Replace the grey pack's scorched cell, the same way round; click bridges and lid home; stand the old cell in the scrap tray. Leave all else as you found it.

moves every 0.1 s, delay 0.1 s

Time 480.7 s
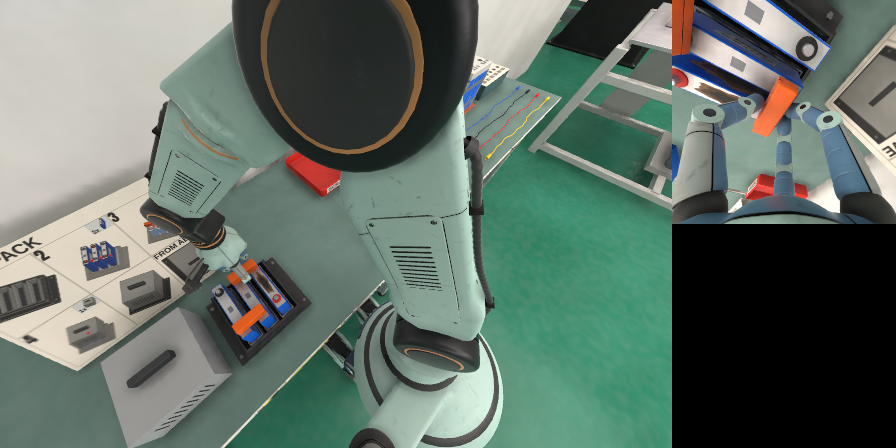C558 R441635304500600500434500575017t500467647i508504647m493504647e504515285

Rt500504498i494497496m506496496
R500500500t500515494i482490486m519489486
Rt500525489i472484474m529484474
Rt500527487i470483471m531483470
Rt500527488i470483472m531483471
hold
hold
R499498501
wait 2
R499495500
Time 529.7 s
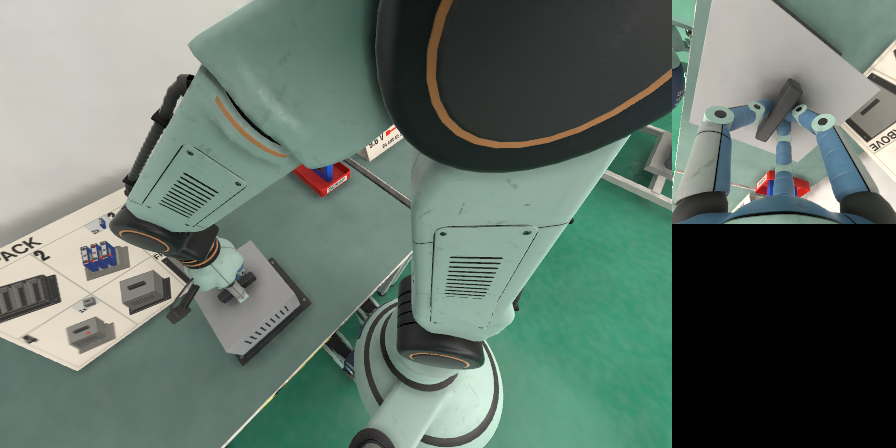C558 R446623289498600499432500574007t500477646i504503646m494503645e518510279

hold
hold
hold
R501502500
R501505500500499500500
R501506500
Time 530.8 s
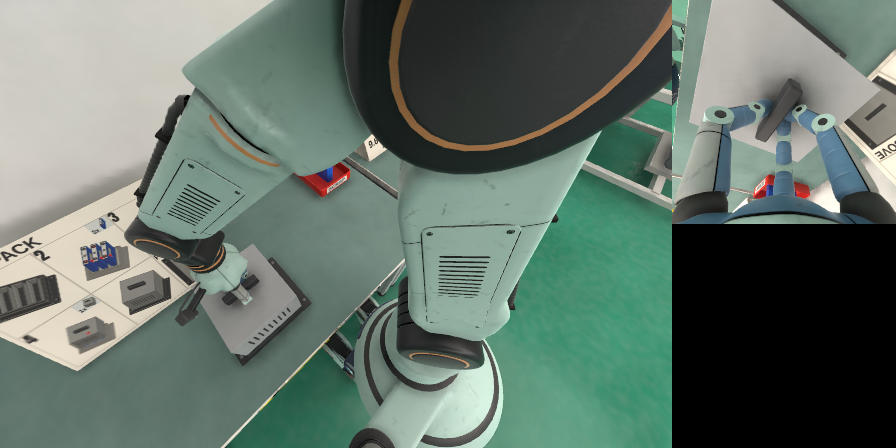C558 R447628289498600499432500573007t500478646i504503646m494503645e515511280

R501513500i469481470
R501514500
R501510500
R501506500
R501501500t500525487
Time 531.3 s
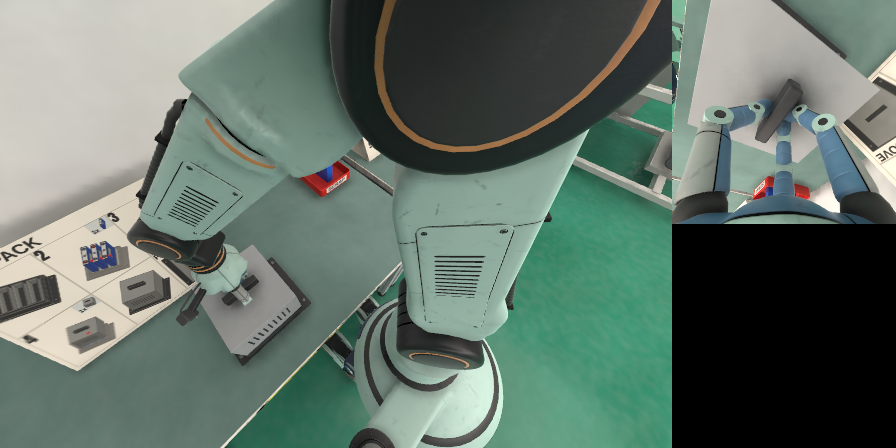C558 R446628289498600498432500573007t500478645i503503646m494503645e514511280

R501498500
R500497500
R500496500
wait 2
R501499500t500519491i475485479m524487482
Rt500507497i491494494m509495495
R500494500t500499500i501500500m499500500
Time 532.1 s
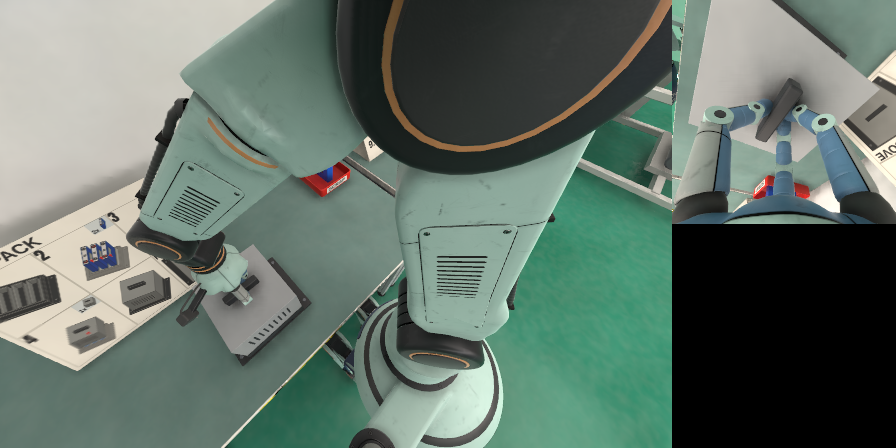C558 R446628289498600499432500573007t500477645i504504646m494503645e515511280

R500487499t500497500i502501500m497501500
R501477499t500496499i504502499m496502499
R503471498t500483500i524513499m480511500
R507469492t500472501i533518499m469518501
R511469486t500470501i535519500m467519501
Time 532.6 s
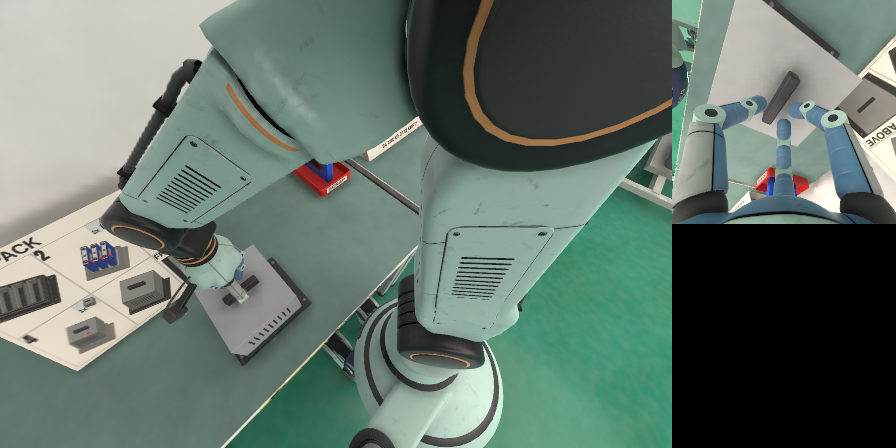C558 R447617288498600499432500573035t500465646i517511647m482510646e520509279

R515470483t500484500i522512500m478513500
R516472484t500497500
R513479488t500505500
R508488492t500504500
R503495496
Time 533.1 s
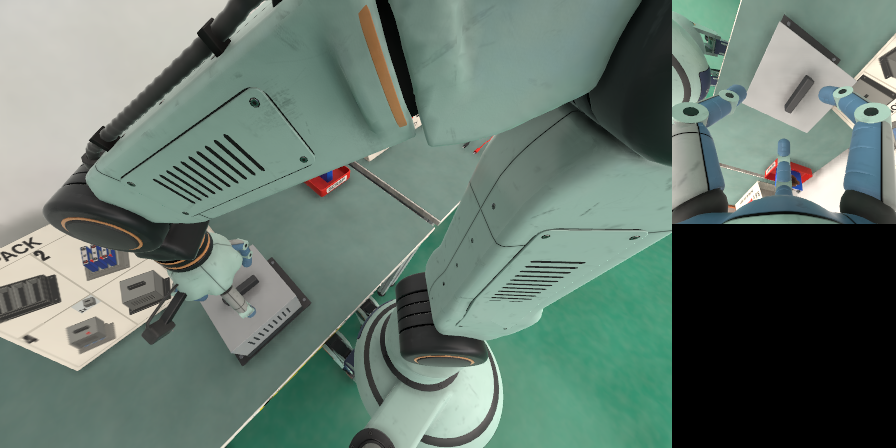C558 R454603281498600499432499573089t500446647i545526647m455526646e535507276

hold
hold
R500500500
hold
hold
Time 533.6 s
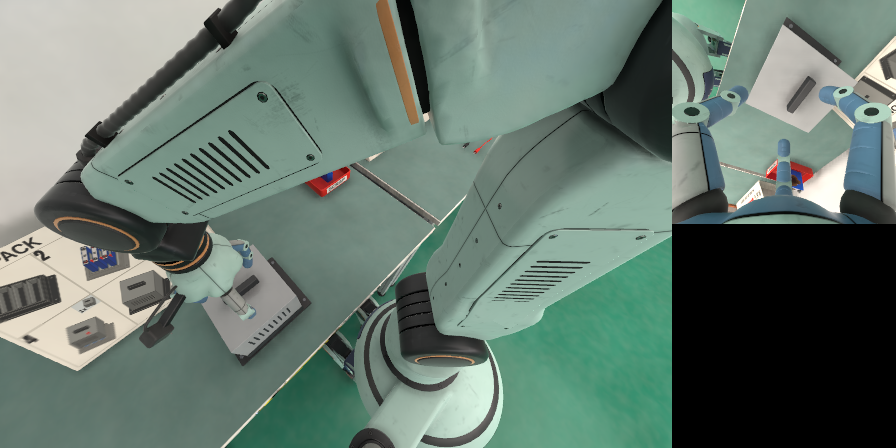C558 R455602280498600499432500573089t500447647i545526647m455526646e536507276

hold
hold
hold
hold
hold
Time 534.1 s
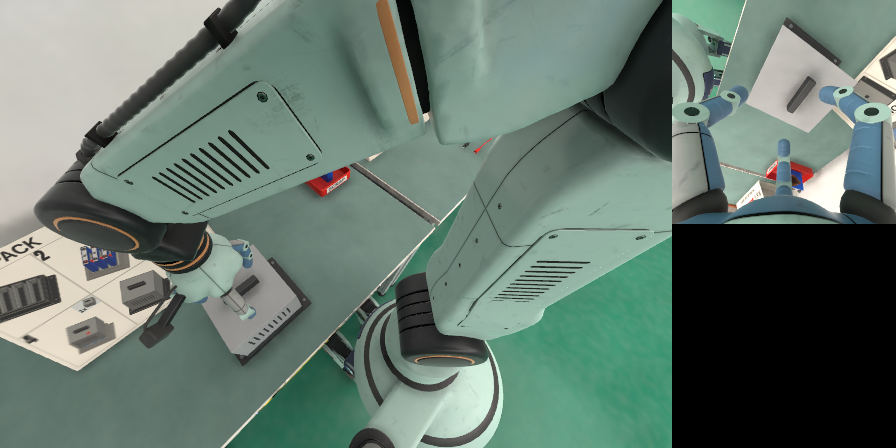C558 R455602280498600499432500573089t500447647i545526647m455526646e536507276

done
